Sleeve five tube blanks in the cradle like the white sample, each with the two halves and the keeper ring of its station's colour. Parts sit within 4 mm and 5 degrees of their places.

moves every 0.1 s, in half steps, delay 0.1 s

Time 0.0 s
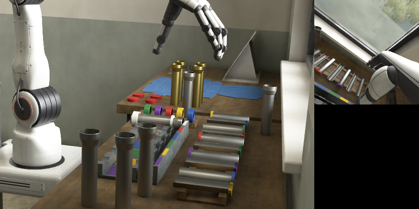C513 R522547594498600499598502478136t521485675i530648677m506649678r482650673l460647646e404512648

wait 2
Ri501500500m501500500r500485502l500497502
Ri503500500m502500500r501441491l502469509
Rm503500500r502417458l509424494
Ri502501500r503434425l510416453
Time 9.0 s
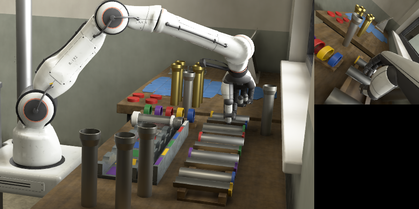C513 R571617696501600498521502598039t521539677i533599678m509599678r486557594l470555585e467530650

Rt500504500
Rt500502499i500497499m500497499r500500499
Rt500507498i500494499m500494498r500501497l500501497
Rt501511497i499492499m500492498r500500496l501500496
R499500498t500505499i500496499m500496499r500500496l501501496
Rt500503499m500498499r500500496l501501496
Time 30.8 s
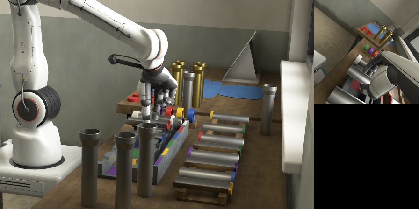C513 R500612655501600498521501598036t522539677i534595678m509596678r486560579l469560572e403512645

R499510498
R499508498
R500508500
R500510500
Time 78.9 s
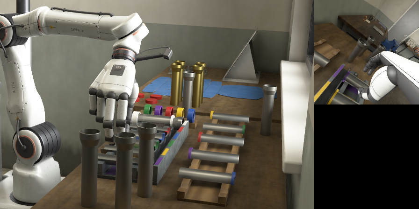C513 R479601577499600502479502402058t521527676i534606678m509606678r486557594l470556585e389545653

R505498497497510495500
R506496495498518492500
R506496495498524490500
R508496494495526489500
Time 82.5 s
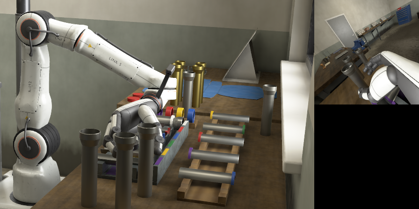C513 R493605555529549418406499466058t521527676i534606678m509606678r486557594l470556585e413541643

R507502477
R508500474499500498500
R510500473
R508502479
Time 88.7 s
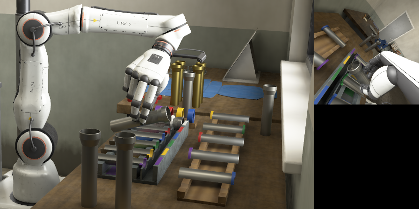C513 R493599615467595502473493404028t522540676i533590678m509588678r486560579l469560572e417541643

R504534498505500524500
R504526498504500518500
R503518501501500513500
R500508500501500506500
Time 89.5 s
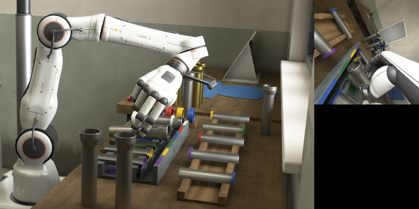C513 R493607615450587504475490404028t521540676i534590678m509588678r485561579l469560572e426542643

hold
hold
R497496499
hold
hold
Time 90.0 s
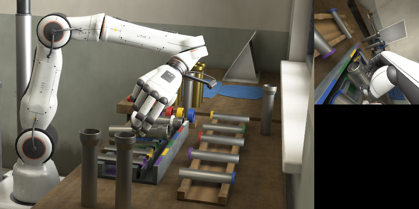C513 R493607615451587504475490404028t521540676i534590678m509588678r485561579l469560572e426542643

hold
R499500498501500502500
R499502498500500504500
R501504497500500504500
R502506499501502506500
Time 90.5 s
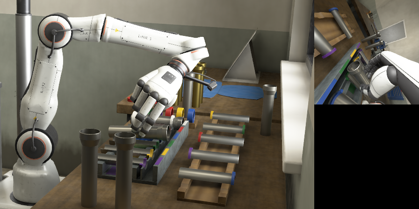C513 R493607615449586504475490404028t521540676i534590678m509588678r485561579l469560572e428542643

R499506498502502508500
R501508497500500509500
R501508497502500508500
R500508500500502504500
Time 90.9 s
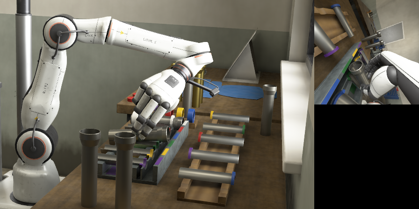C513 R493609615443582505475489404026t520541676i534590678m509586677r485561579l469560572e432543643

R500508500499502503500
R498508501t503522494
R497496499
hold
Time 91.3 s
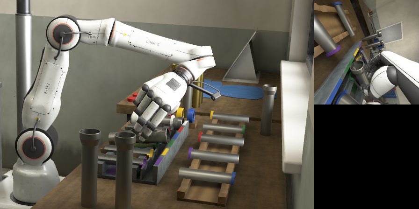C513 R493610615442581505474488404026t519541676i534590678m508586677r485561579l469560572e433543643

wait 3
Rt504521494i498487496
R500500500
R500502500
R500504500
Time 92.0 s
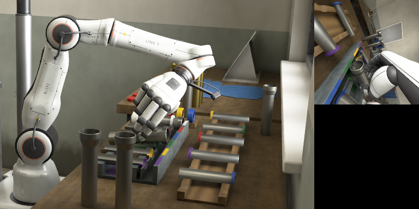C513 R493610615442581505474488404026t520541676i534590678m509586677r485561579l469560572e433543644

R499498498
hold
hold
hold
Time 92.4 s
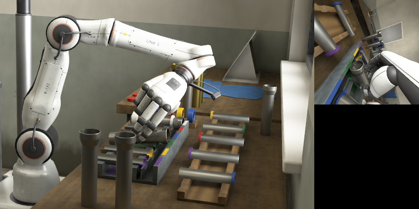C513 R493610615442581505474488404026t520541676i534590678m509586677r485561579l469560572e433543643

Rt505521494i497487496
hold
R497498499t505519495i498489497m500492496
Rt504515496i499491497m500494497
Rt504512498i499492498m500495498
Rt503509498i499493498m500496498
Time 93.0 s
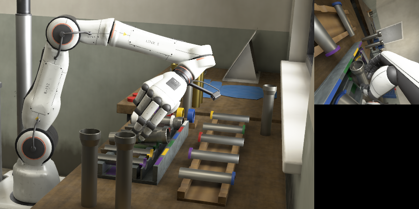C513 R493610614442581505474488404026t521541676i534591678m509586677r485561579l469560572e433543643

Rt503508498i499494498m500497498
R498502501t502508498m500498499
Rt502507499
R500502500t502506499m500499500
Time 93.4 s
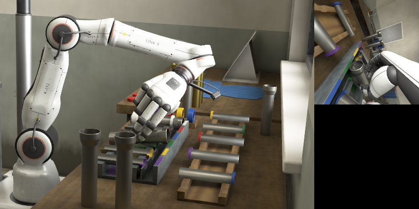C513 R493610615442582505474488404027t521540676i534591678m509586676r485561579l469560572e433543643

R501504502
hold
R499506503i499495499
R499508503t503505499
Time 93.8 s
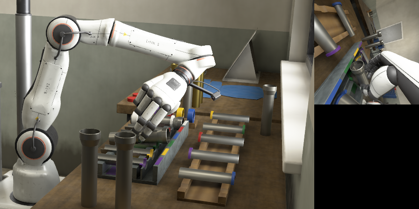C513 R493610615442582505474488404028t521540676i534591678m509587677r485561579l469560572e433543644

R499510503
R499510503
R501508502
R501508502
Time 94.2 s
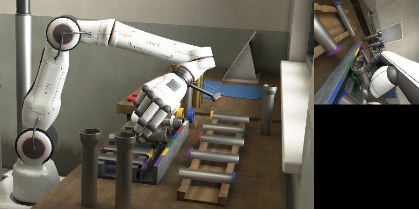C513 R493611615442582505474488404029t521540676i534592678m509588677r485561579l469560572e434544644

hold
R499506503
hold
hold
R499504503502498499500
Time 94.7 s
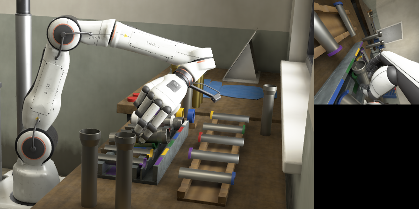C513 R494611615442582505474488404029t522540676i534592678m509589677r485561579l469560572e434544644

hold
R500504504
R501506506501498502500
R501506506501496502500
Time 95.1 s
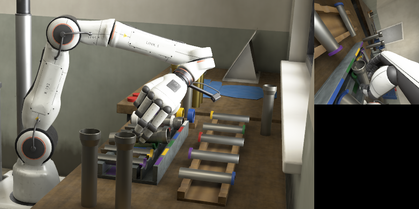C513 R494611615442581504476488404029t522540676i534592678m509589677r485561579l469560572e434544644

R501506506501496502500
hold
R500506504502498504500
R501506506
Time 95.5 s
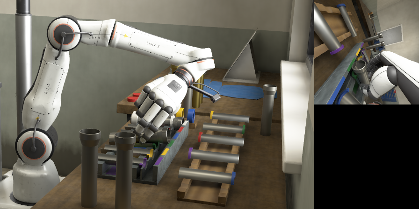C513 R494611615440580503479488403029t522540676i534592678m509589677r485561579l469560572e434544644

R503506505502500504500
R502506504502500504500
hold
R500504504503500501500
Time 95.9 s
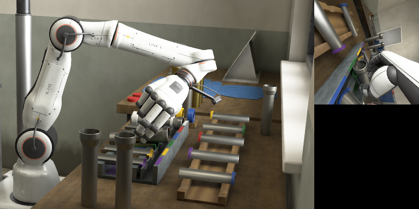C513 R494612615439579503479487403030t522540676i534591678m509590677r485561579l469560572e435544644

Rt501505499
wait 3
R499502503
R497500503
R495500503
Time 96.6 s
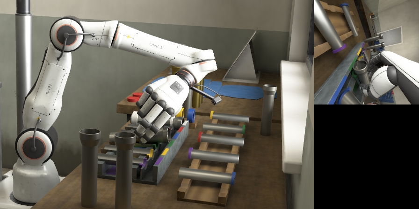C513 R494611615438579503479488403030t522540676i534591678m509590677r485561579l469560572e436544644

R495500503
R492502502
R492502502
R492502502
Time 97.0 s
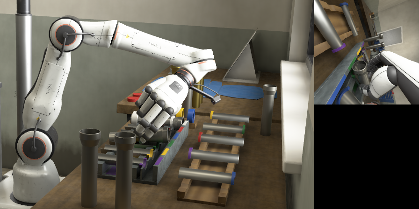C513 R493612616438579504479488403030t522538676i534590678m509588677r485561579l469560572e434544644

hold
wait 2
Rt499506499
R499498498500502500500
R498498496
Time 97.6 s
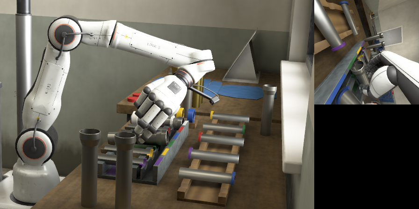C513 R493612616438579504479488403030t522538676i534591678m509588677r485561579l469560572e434544644

R498498496502502499500
R498498496501502497500
R499500498501502497500
R499500498t499508499i499495499m500498500
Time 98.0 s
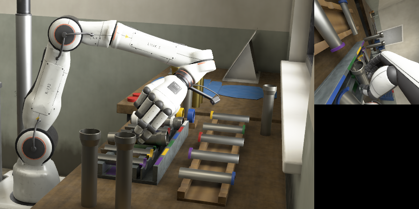C513 R493612615439579505477489403030t522538677i534590678m509587677r485561579l469560572e434544644

R498498496499502498500
hold
hold
hold
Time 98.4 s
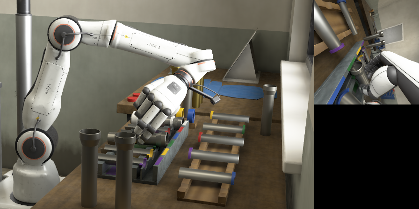C513 R493612615440580506476489404029t522538677i533590678m509588678r485561579l469560572e434544644

R499500498t500504499i500497499m500499499
Rt500500499i501500500m500499500
Rt500499500i500501500m500501500
R498498501t500497500i499502500m500503500
Rt500497500i499503500m500504500
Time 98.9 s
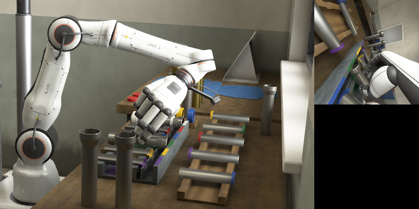C513 R493612615440580506476489404031t522537677i534592678m509588677r485561579l469560572e434544644

Rt500497500i500503500m500504500
Rt500495500i500507500m500509500r500497504l500499502
Rt500498500r500497509l501497507
Ri500503500r500497509l501498505
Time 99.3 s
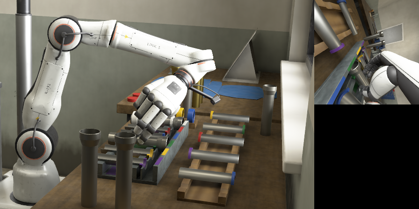C513 R493612615440580506476489403044t521533677i533598678m509597677r486558584l469558575e434544644

Rt500501500r500500503l501498507
Rr500500503l501499506
Rr500500503l501499505
hold
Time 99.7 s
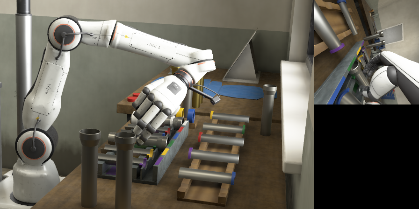C513 R493612615440580506476489403044t521534677i533599678m509599677r486557590l470556583e434544644

Rr500500503l500500501
Rl500500501
Rr500500502
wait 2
R497488499500502496500
R497478499500502491500
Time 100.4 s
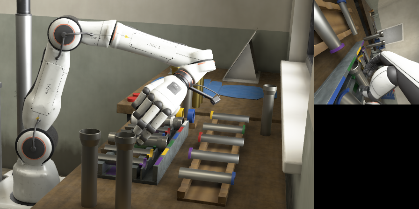C513 R493611615441580506475489404044t521534677i533599678m509599677r486557594l470556585e433544644

R496468495500504485500
R493462490499506478500
R492462482497508475500
R494466477497510475500
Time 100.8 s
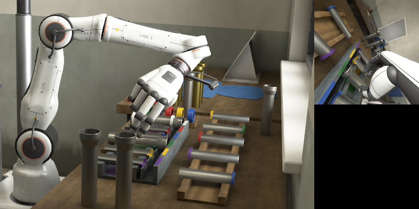C513 R493605613454588508470493405044t521534677i533599678m509599677r486557594l470556585e425542643

R496470473497512475500
R496470471497512475500
R495470474497512475500
R493470475495512474500
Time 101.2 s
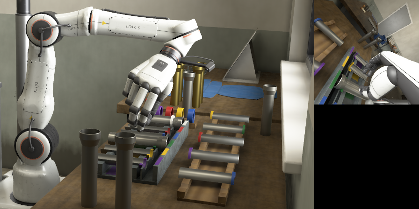C513 R493599608473596510460498408044t521534677i533599678m509599677r486557594l470556585e417541643

R494474477495510476500
R494478478494508478500
R496482482495506485500
R496486486497504488500
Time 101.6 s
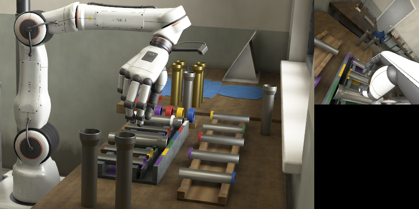C513 R493594603489599508454502411044t521534677i533599678m509599677r486557594l470556585e410541643

hold
R497498499499500498500
hold
hold
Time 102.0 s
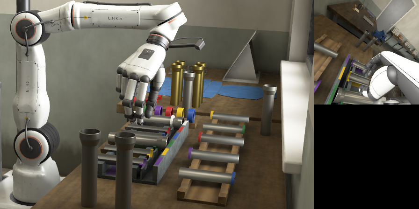C513 R493594602492599507454503411044t521534677i533599678m509599677r486557594l470556585e408541643

Rt500499500i500503500m500499500
Rt499489502i498515503m499489495
Rt499471503i495531503m498473470
Rt501463500i491539498m499466444
Rt501465496i492531495m501479443
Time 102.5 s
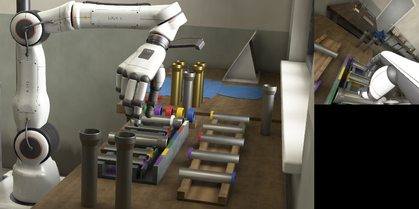C513 R493594602492599507454503411066t520512680i530625682m507575655r486557594l470556585e408541643

Ri494517496m501493469
Ri497506498m501498489
Rt500497499m500500494
hold
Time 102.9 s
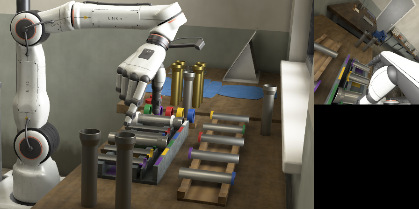C513 R493594602492599507454503411098t521485675i522648676m508561610r486557594l470556585e408541643

Rm500501497
hold
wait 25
R497498495499504498500t500508502i500498501
R495498489497506495500t500514502i500492502
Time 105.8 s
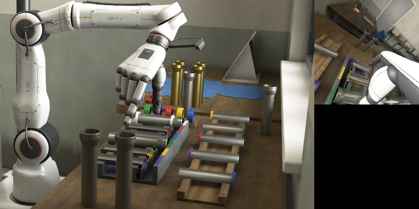C513 R493593602492599507453502412097t521486676i522647677m508562606r486557594l470556585e408541643

R492498484496510491500t500516501i500489501
R490500478493514490500t500511500i500489501
R490498474491518489500t500510500i500489500
R488496470490520487500t500512500i500488500
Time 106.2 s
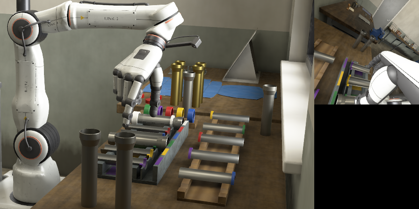C513 R491593597500600503444502417071t522504677i522632678m508562606r486557594l470556585e406541644

R487496466489522485500t500512500i500489500
R488498464486524484500t500510500i500489500
R487498462484524485500t500509500i500489500
R487496462484524485500t500509500i500489500
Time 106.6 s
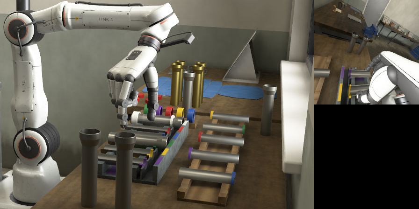C513 R489593589511599492431502428049t522518677i522616678m508562606r486557594l470556585e403541645

R486494465483524486500t500499500i500499500
R487496466483526486500t500503499i500495499m500500498r500500498l500500498
R487498466482524489500t500502500m501500500r500500501l501500500
R486500465482524489500t500504500r500500501
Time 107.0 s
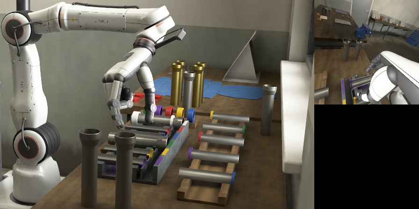C513 R487592581519595477419502442041t522523676i522609678m509562605r486557593l470556584e401542646

R484502465480524490500r500500501
R480504467478522490500t500506499i500495500m500500497r500501497l500500497
R478508471478520490500t500501500i500500501m499500500r500501500l499500500
R471510471475520489500t500504499i500497500m499500499r500500499l500500499
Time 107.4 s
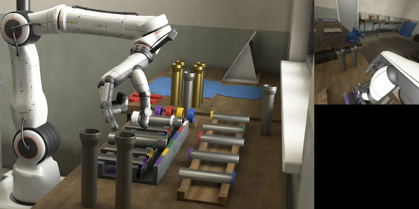C513 R483593572521588459410501456035t522527676i522606678m509562604r486558592l470556583e400542646

R470514472475518489500t499498500i499502500m500500502r500500502l500500502
R469518470474516492500
R468518469474516492500t500497501r500500501
R465516468472518493500
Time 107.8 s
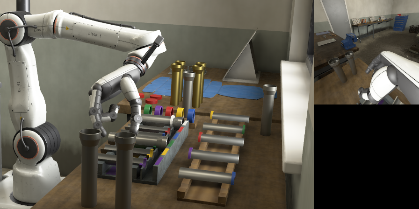C513 R476596565521577439405501468038t521526676i521607678m509562606r486557594l470556585e396542648

R465514468472518493500
R468514469473518495500
R471516470474516497500
R473518466472516497500
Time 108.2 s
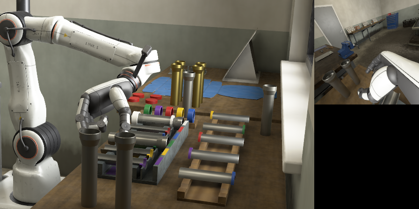C513 R469599556516561423402500480038t521525677i521608678m509562606r486557594l470556585e397542648

R475520456475516498500
R481524449481514498500
R490524450488508499500
R497522455
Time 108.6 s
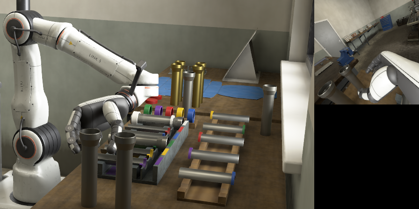C513 R464603545509548413401500489038t521525677i521608678m509562606r486557594l469556585e405541646

R499516465
R501512473
R500506487
hold
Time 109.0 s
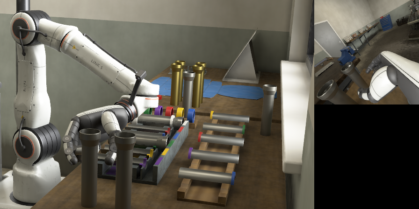C513 R464606539509548413401500489038t521525677i521608678m509562606r486557594l469556585e409541645

hold
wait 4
R503498501
hold
R500500500
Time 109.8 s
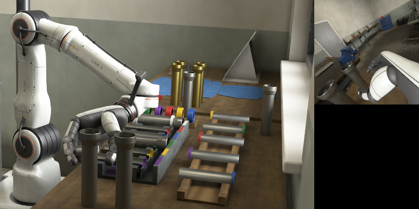C513 R465606540509549413401500489038t521525677i521608678m509562606r486557594l469556585e409541645

hold
hold
R498500496
R498500492
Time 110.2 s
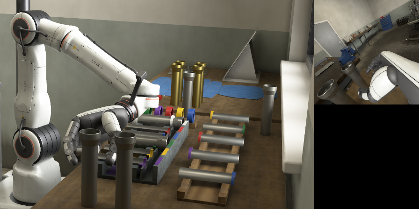C513 R465606539509549413401500489038t521525677i521608678m509562606r486557594l470556585e409541645

R499502487500502500500
R498504486
R498504481
R496502478
